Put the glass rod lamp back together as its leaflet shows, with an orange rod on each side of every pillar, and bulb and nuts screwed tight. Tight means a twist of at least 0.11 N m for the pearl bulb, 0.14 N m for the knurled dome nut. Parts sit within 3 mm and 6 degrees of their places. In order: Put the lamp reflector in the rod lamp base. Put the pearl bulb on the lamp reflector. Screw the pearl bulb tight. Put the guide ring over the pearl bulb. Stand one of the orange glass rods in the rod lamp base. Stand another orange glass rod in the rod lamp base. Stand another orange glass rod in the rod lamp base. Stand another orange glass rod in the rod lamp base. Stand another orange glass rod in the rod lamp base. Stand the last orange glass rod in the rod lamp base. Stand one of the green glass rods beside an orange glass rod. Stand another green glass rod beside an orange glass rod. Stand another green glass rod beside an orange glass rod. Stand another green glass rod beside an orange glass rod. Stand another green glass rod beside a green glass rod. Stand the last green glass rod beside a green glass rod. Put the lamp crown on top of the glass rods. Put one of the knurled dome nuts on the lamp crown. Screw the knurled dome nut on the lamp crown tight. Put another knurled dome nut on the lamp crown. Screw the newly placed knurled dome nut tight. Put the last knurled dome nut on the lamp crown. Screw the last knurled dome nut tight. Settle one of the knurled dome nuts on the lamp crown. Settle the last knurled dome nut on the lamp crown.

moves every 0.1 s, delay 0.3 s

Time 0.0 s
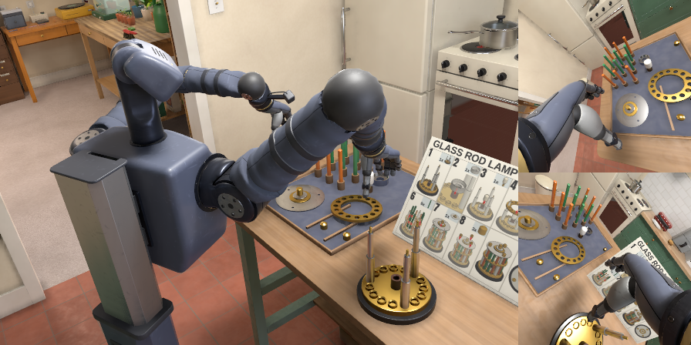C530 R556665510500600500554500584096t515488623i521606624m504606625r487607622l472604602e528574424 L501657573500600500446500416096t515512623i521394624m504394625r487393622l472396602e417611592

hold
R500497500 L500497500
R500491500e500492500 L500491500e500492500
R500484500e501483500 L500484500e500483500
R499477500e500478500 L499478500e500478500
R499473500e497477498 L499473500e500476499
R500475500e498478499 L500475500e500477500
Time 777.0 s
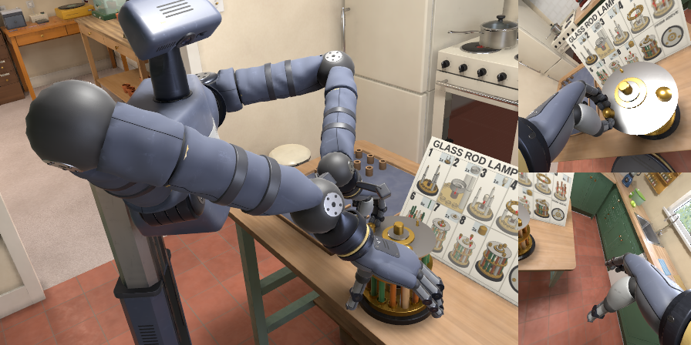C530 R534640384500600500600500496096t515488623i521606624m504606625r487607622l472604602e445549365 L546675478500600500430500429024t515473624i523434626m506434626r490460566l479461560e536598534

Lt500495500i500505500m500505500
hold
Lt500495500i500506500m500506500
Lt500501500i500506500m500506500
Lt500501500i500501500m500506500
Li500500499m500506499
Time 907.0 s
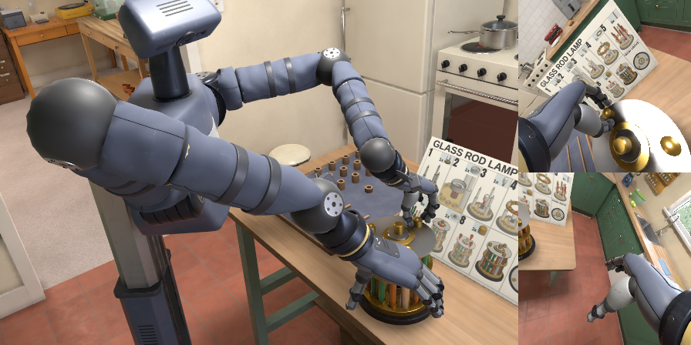C530 R534640384500600500600500496096t515488623i521606624m504606625r487607622l472604602e446548365 L574674480500600500408500462024t515473624i523434625m507434625r490459566l479461559e536599545

Li500505500m500505500
Li500505500m500505500
Lt500498500i500501500m500501500
Lt501491498i500503498m499503498r500500499l500500499
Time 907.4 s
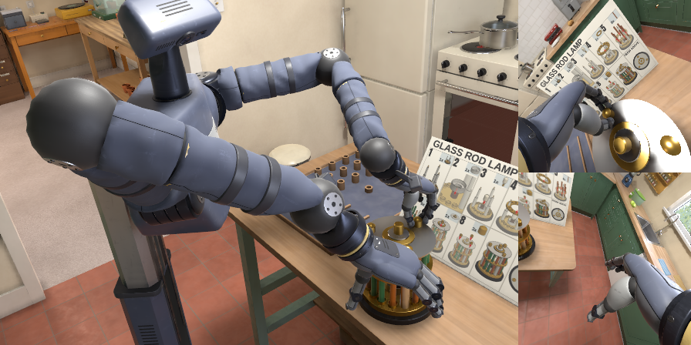C530 R534640384500600500600500496096t515488623i521606624m504606625r487607622l472604602e446548365 L574674480500600500407500462018t515472624i523439625m507438625r490459566l479461559e536599545

Lt501485496i499505497m499505496r500500497l500500497
Lt502482495i499508497m499508496
Lr500500497l501500497
Lr500500497l501499498
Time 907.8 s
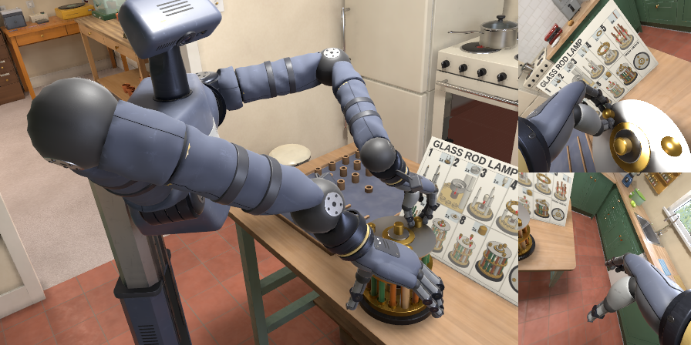C530 R534640384500600500600500496096t515488623i521606624m504606625r487607622l472604602e446548365 L574675480500600500407500462015t515471624i524441625m506440625r490459565l479461558e536599545

Ll501499498
Lt501485495r500500497l500500498
Li498508497l500500498
Lr500499497l500500498
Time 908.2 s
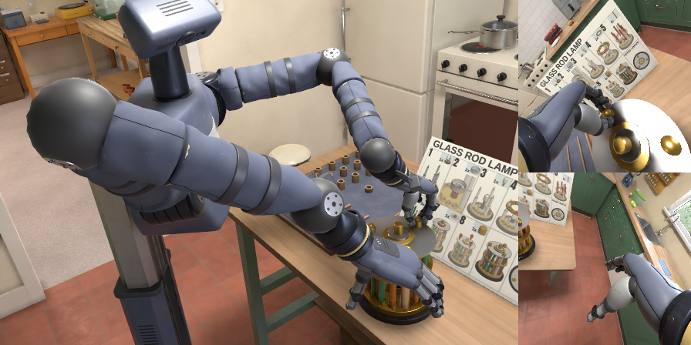C530 R534640384500600500600500496096t515488623i521606624m504606625r487607622l472604602e446548365 L574675480500600500407500462013t515470624i524441625m506441624r490459561l479460555e536599545

hold
hold
Lr499499498l500499499
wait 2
L500498500500502500500
L500498501500505500500
L501498501500508500500
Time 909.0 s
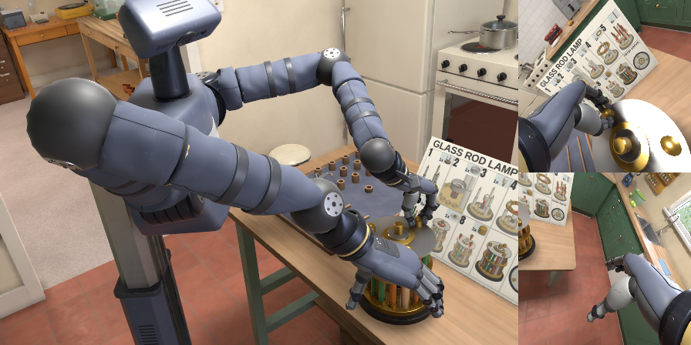C530 R534640384500600500600500496096t515488623i521606624m504606625r487607622l472604602e446548365 L574675480500600500407500462013t515470624i524441625m506441624r490458556l479459552e536599545

L501498501500511500500
L500498500500514500500t500484495m500505498r500499499l500499499
L500498500500517500500
L500498500500518500500
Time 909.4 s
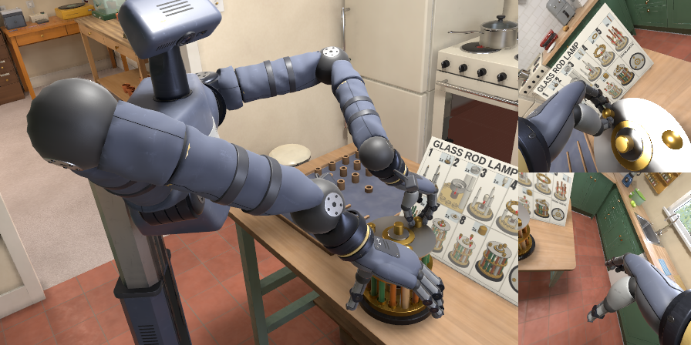C530 R534640384500600500600500496096t515488623i521606624m504606625r487607622l472604602e446548365 L575675480500600500404500473013t515470624i524442625m506442624r490458556l478459552e536599548

L500498500500518500500
L500498500500518500500
L500498500499518500500e496494514
L500498500499518500500
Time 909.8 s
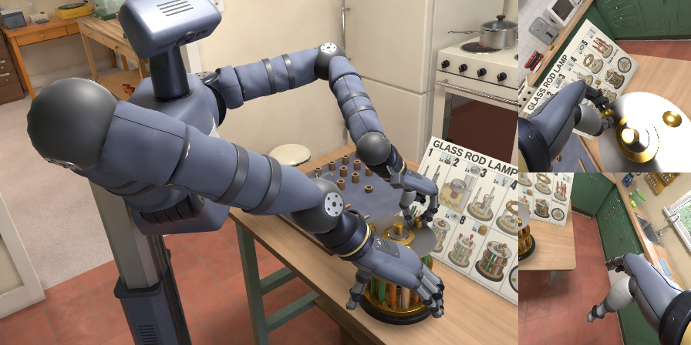C530 R534640384500600500600500496096t515488623i521606624m504606625r487607622l472604602e446548365 L575675480500600500400500499013t515470624i524441625m506441625r490457556l478458551e534597554

L500498500500519500500
L500498500500519500500
L500498500499518500500
L500498500499518500500
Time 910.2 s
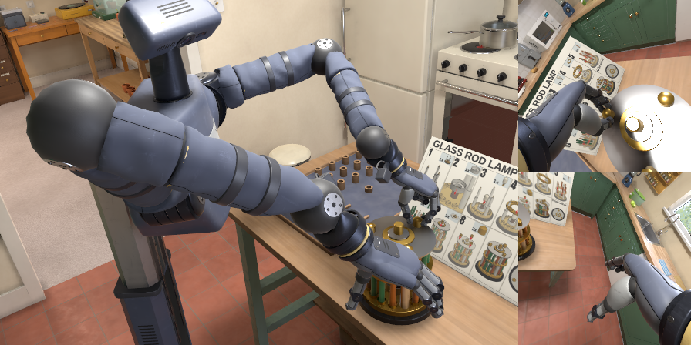C530 R534640384500600500600500496096t515488623i521606624m504606625r487607622l472604602e445549365 L575675479500600500404500526013t515470624i524442625m506442625r490457556l478458551e533596559

L500498500500518500500
L500498500500518500500
L499498500500518500500
L499498500500518500500
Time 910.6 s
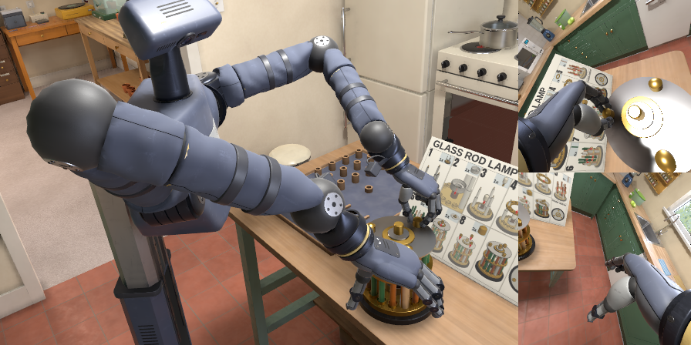C530 R534640384500600500600500496096t515488623i521606624m504606625r487607622l472604602e445548365 L575675479500600500413500549013t515470624i524441625m506442625r490457556l478458551e532595563

L500498500500517500500
L500498500499514500500
L500498500499511500500
L500499500500508500500
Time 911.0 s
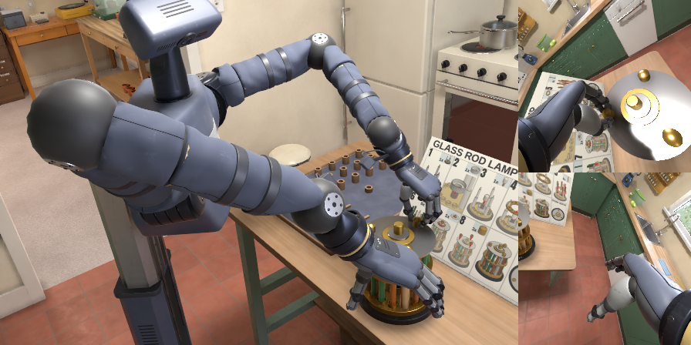C530 R534640384500600500600500496096t515488623i521606624m504606625r487607622l472604602e445548365 L575675479500600500431500573013t515470624i524441625m506442625r490457556l478458551e530594565

L500499500500506500500
hold
hold
hold
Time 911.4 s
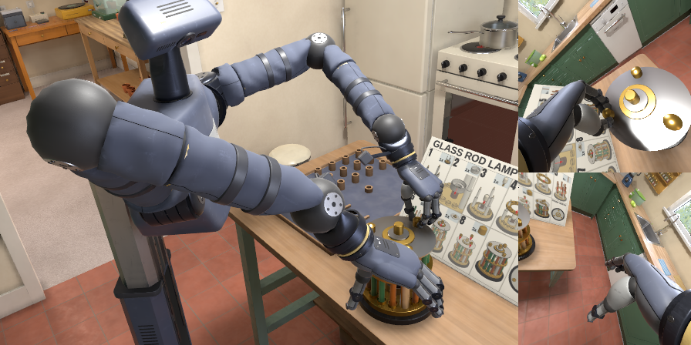C530 R534640384500600500600500496096t515488623i521606624m504606625r487607622l472604602e445548365 L575675479500600500441500581013t515470624i524441625m506442625r490457556l478458551e530594566

Lt500492498i499504499m500502499
Lt500501500i500501500m500501500
Lt500502500i500498500m500498500
Lt500503500i500497500m500497500
Lt500503500i500496500m500496500
Lt500504500i500493500m500492500r500501502l500501501
Li500494500r500502506l501503503
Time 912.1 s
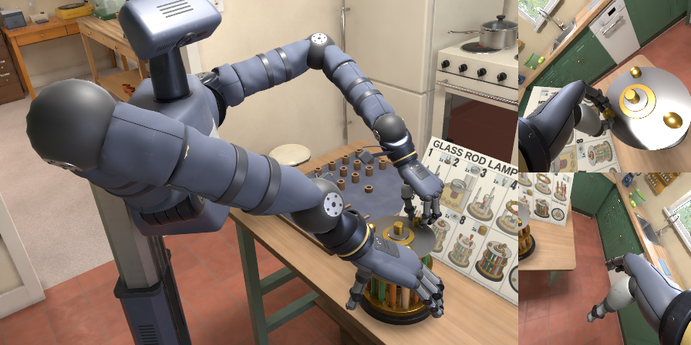C530 R534640384500600500600500496096t515488623i521606624m504606625r487607622l472604602e445548365 L575674479500600500442501581018t515473624i524439625m506440625r490457556l478458551e530594566

Lt500501500i500495500r500501504l500502504
Lr500502504l501502506
Lm500499500r500501505
Ll501500504
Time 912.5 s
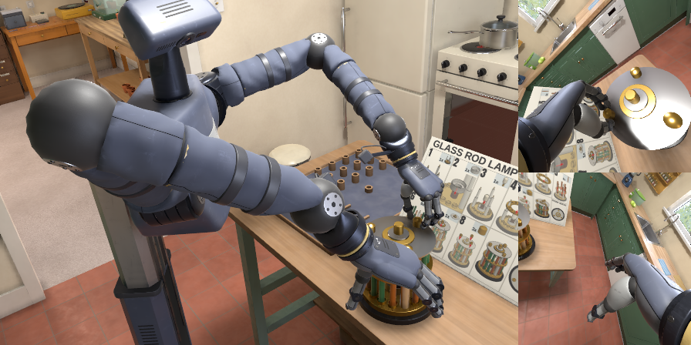C530 R534640384500600500600500496096t515488623i521606624m504606625r487607622l472604602e446548365 L575674479500600500442501581029t514476624i524433625m506432625r490459560l478460553e530594566

Lr500499503l500500502
Lr500500502l500500502
hold
Lr500500501
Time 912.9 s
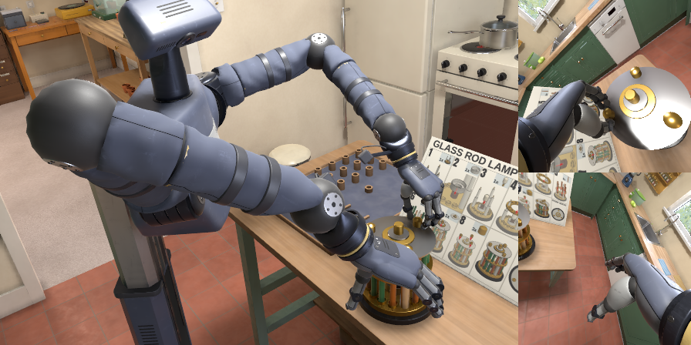C530 R534640384500600500600500496096t515488623i521606624m504606625r487607622l472604602e446548365 L575674479500600500442500581029t515476624i524431625m506432625r490460565l479461558e530594566

hold
hold
L499500500
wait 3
L500500501500498500500
L501500501500495500500e500494497
L500500500500491500500
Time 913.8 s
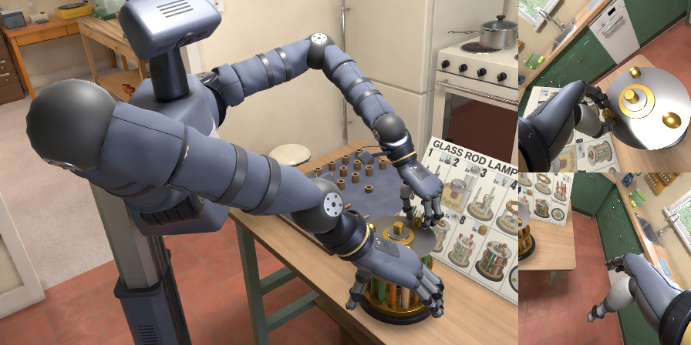C530 R534640384500600500600500496096t515488623i521606624m504606625r487607622l472604602e445548365 L574674479500600500442500581029t515476624i524431625m506432625r490460566l479461560e530594566

L500499499500488500500
L500499500501485500500
L500500500500483500500
L500500500500482500500
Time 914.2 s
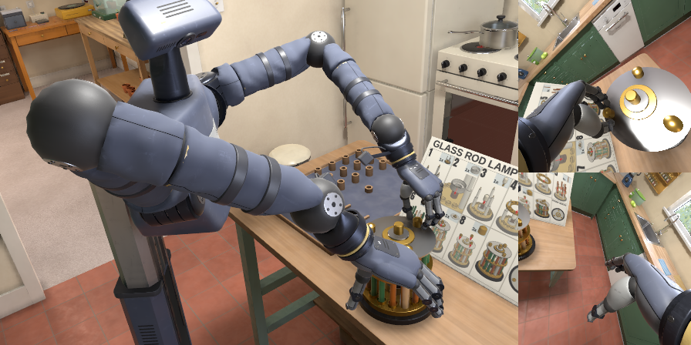C530 R534640384500600500600500496096t515488623i521606624m504606625r487607622l472604602e445549365 L574675479500600500434500575029t515476624i524431625m506432625r490460566l479461560e530592565

L500500500500482500500
L500500500500481500500
L499501500500481500500
L499500499500481500500
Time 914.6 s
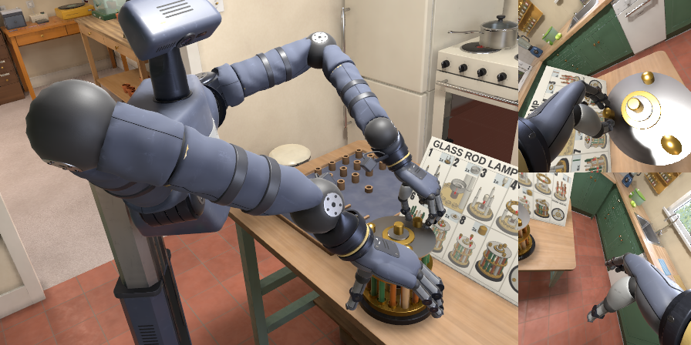C530 R534640384500600500600500496096t515488623i521606624m504606625r487607622l472604602e445549365 L575674479500600500419500559029t515476624i524431625m506432625r490460566l479461560e531593564

L500499499500481500500
L500499500500481500500
L500500501501481500500
L500501501501481500500
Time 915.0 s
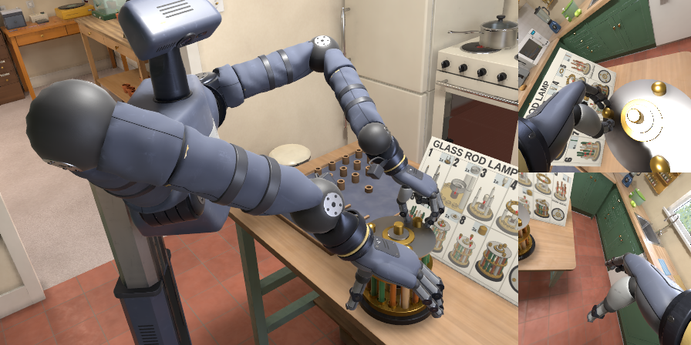C530 R534640384500600500600500496096t515488623i521606624m504606625r487607622l472604602e445549365 L574674479500600500405500530029t515476624i524431625m506432625r490460566l479461560e533595559

L499501500500482500500
L499500500500482500500
L500499500500481500500
L500499500500481500500
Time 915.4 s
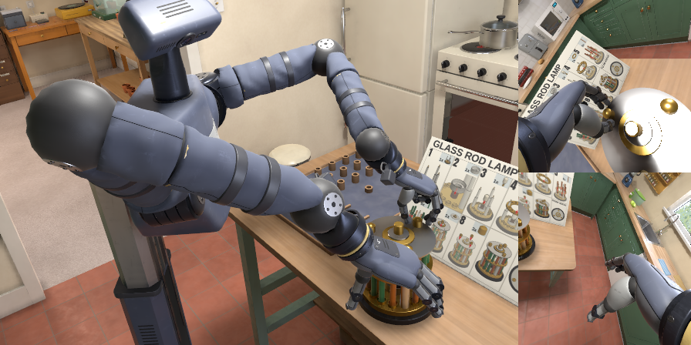C530 R534640384500600500600500496096t515488623i521606624m504606625r487607622l472604602e445549365 L574675480500600500400500502029t515476624i524431625m506432625r490460566l479461560e534596553

L500500500501481500500
L500500500501481500500e502500482
L499500500500482500500
L499500501500482500500
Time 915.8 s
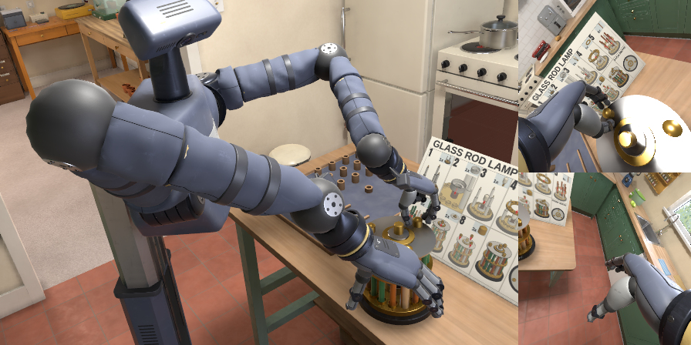C530 R534640384500600500600500496096t515488623i521606624m504606625r487607622l472604602e445549365 L574674480500600500404500473029t515476624i524431625m506432625r490460566l479461560e536598546

L500500501500481500500
L500500500500481500500
L500500500500481500500
L500500499500481500500
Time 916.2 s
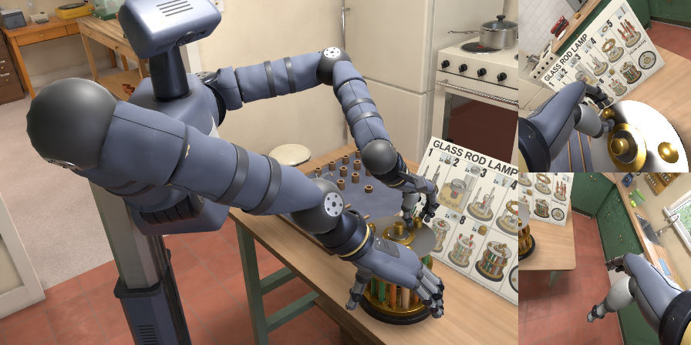C530 R534640384500600500600500496096t515488623i521606624m504606625r487607622l472604602e446548365 L574674480500600500415500447029t515476624i524431625m506431625r490460566l479461560e536599540

L501500500501482500500
L500500500501482500500
L499500501500481500500
L499500501500481500500
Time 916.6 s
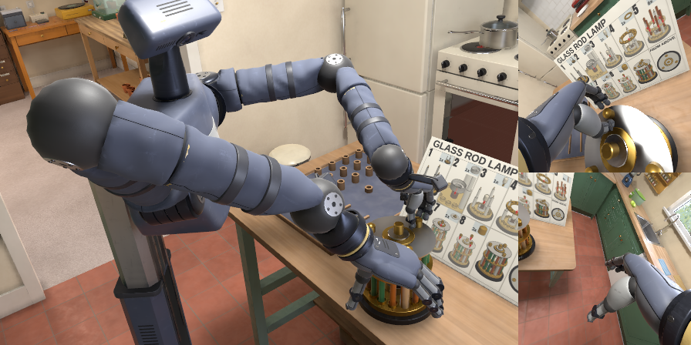C530 R534640384500600500600500496096t515488623i521606624m504606625r487607622l472604602e446548365 L574674479500600500434500425029t515476624i524431625m506431625r490460566l479461560e537601533

L500500500500481500500
L500500500500481500500
L500500500500482500500e499517491
L500500500500482500500e498522492
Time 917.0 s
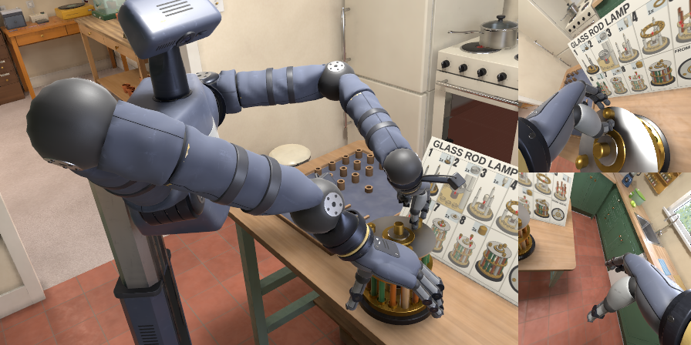C530 R534640384500600500600500496096t515488623i521606624m504606625r487607622l472604602e446548365 L574674480500600500457500410029t515476624i524431625m506431625r490460566l479461560e536604528

Re500500500 L500501500500481500500
L501500501500481500500
L500500501500481500500
L500498500500481500500
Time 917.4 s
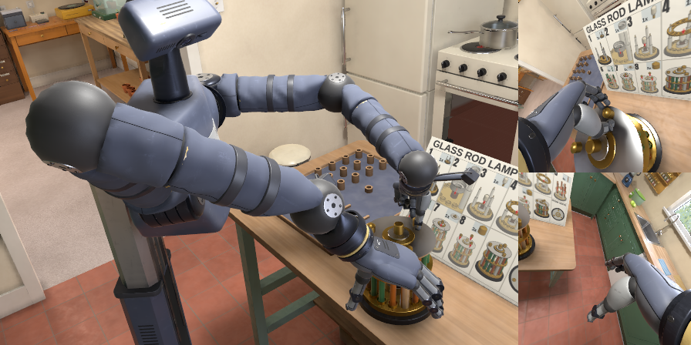C530 R534640384500600500600500496096t515488623i521606624m504606625r487607622l472604602e446548365 L574674479500600500485500401029t515476624i524431625m506431625r490460566l479461560e536611523

L500500500500482500500e497499487
L500500500500482500500
L500500500500481500500e497495488
Re498503501 L499501500500481500500
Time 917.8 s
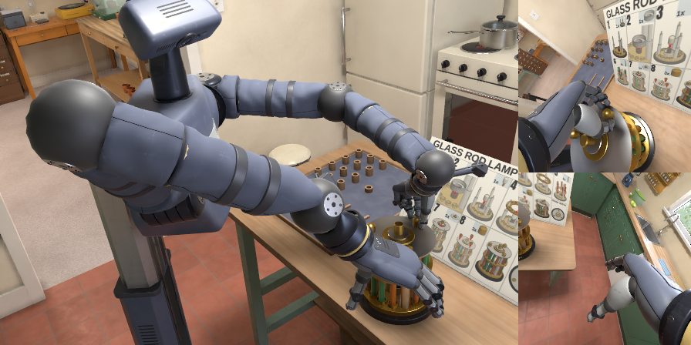C530 R534640384500600500600500496096t515488623i521606624m504606625r487607622l472604602e446548365 L574674480500600500514500401029t515476624i524431625m506431625r490460566l479461560e534613518

L500498500500482500500e497496489
Re501498499 L500499500500482500500
L500500500500483500500
L500500500500485500500e497499491
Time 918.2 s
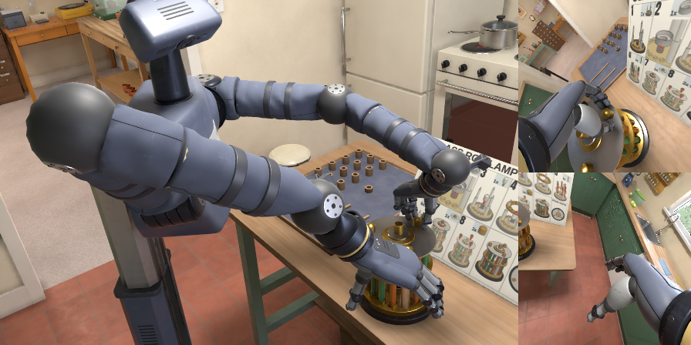C530 R534640384500600500600500496096t515488623i521606624m504606625r487607622l472604602e445549365 L574674479500600500541500409029t515476624i524431625m506431625r490460566l479461560e533611513

Re500500500 L500501500500488500500
L500499501500491500500
L499500501500494500500
hold
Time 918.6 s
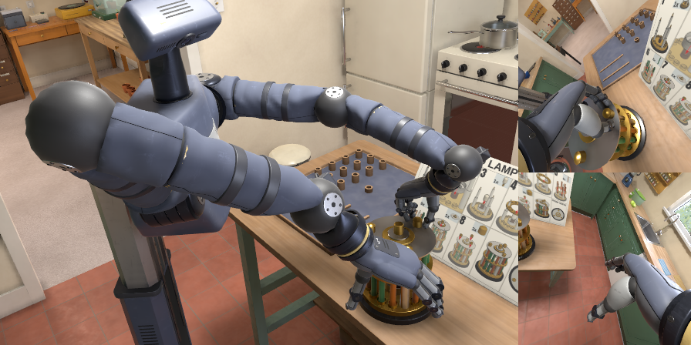C530 R534641384500600500600500496096t515488623i521606624m504606625r487607622l472604602e445550365 L574675479500600500562500421029t515476624i524431625m506431625r490460566l479461560e532611508

hold
hold
hold
Lt500496500i500504500m500504500
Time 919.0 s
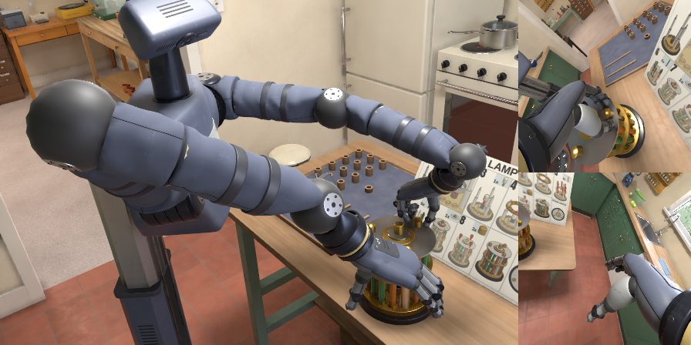C530 R534640384500600500600500496096t515488623i521606624m504606625r487607622l472604602e445549365 L574674480500600501567500426029t515476624i524431625m506431625r490460566l479461560e532611508

hold
Li500504500
Lt500496500i500505500m500504500
hold
Lt500499500i500505500m500504500
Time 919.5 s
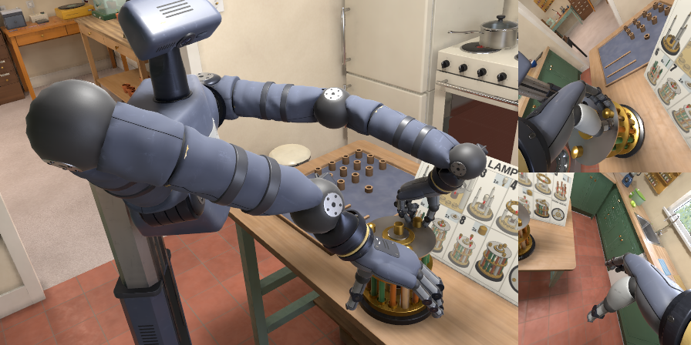C530 R534640384500600500600500496096t515488623i521606624m504606625r487607622l472604602e445549365 L574674480500600501567500426022t515472624i524435625m506435625r490460566l479461560e532611508

Lt500502500i500505500m500504500
Li500505500m500504500
Lt501496499i499502499m500501499
Lt502485497i498505498m500504498r500500498l500500498
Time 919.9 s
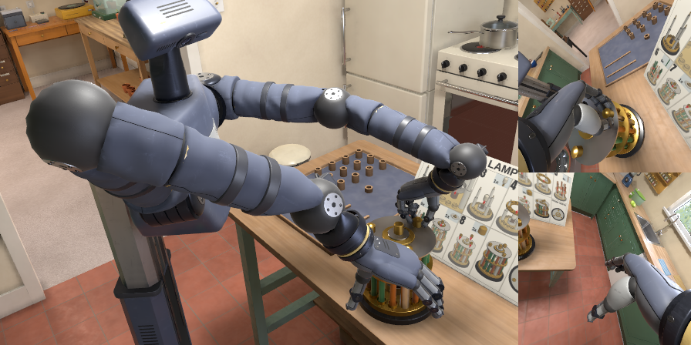C530 R534640384500600500600500496096t515488623i521606624m504606625r487607622l472604602e445549365 L574674480500600501567500426017t515472624i524440626m506439625r490460566l479461560e532611508

Lt503476493i498509496m500508496r500500497l501500497
Lt503475491i498512495m500511495
L500499500t502476491i498513495m500512495r500500497l501499497
Lr500500497
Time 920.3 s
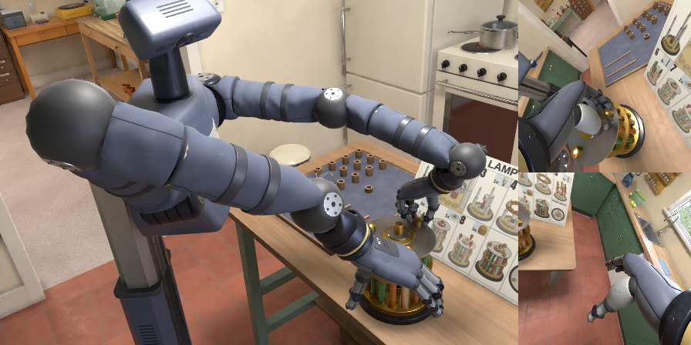C530 R534640384500600500600500496096t515488623i521606624m504606625r487607622l472604602e445549365 L574674480500600500567500426015t515470624i523441625m506440625r490460565l479461559e532611508

Ll500500498
Lr500500497l500500498
hold
Lr500499497l500499498
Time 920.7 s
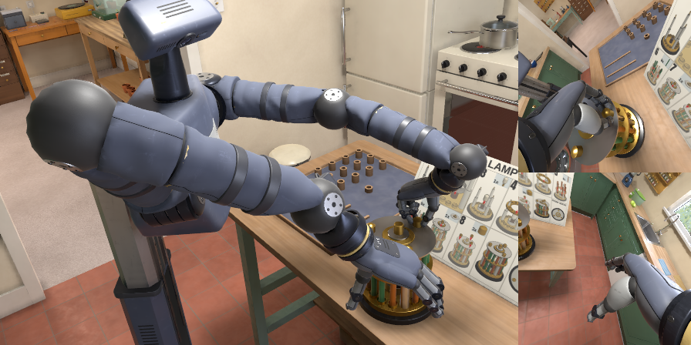C530 R534640384500600500600500496096t515488623i521606624m504606625r487607622l472604602e445549365 L574675479500600501567501426013t515469624i524442625m507440625r490460561l479460555e531612507

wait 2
Lr500499498l500499498
L500498501
hold
Lr499499499
hold
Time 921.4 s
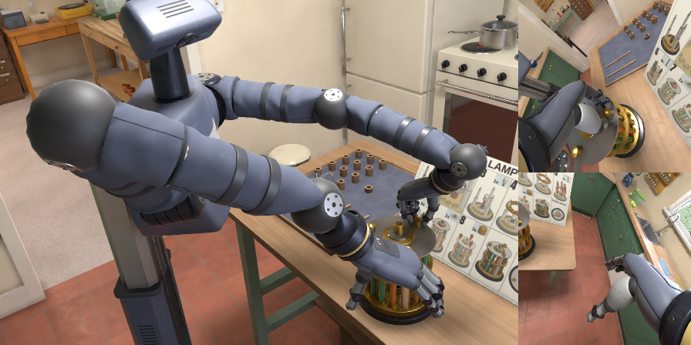C530 R534640384500600500600500496096t515488623i521606624m504606625r487607622l472604602e445549365 L574675479500600501567501426013t515469624i524442625m507440625r490458557l478459551e531612507

hold
L500498501499502500500
L500498501500504500500
L500498501500507500500
L499498500500509500500
L499498501500511500500e503499509
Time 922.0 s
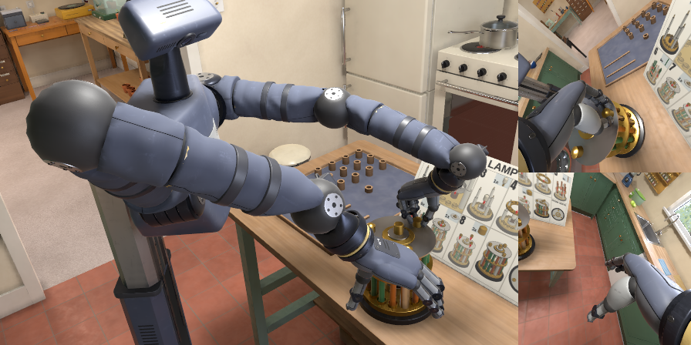C530 R534640384500600500600500496096t515488623i521606624m504606625r487607622l472604602e445549365 L574675479500600500565500424013t515469624i524442625m507440625r490458556l478458551e532611508

L499499501500513500500
L499499501500514500500e503502511
Re502497499 L499498500500515499500
L499498500499514500500e503499510
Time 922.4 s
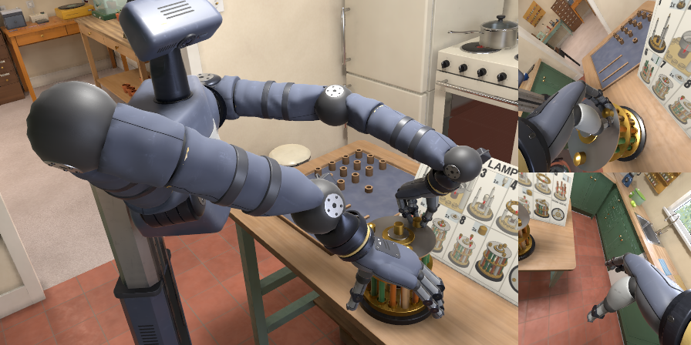C530 R534641384500600500600500496096t515488623i521606624m504606625r487607622l472604602e445549365 L574675480499600500552501415012t515469624i524442625m507441625r490458556l478458551e533611511

L499499501500513500500
L499498501500512500500
L499498501500510500500t501475491i498511496r500499500
L499498501500507500500
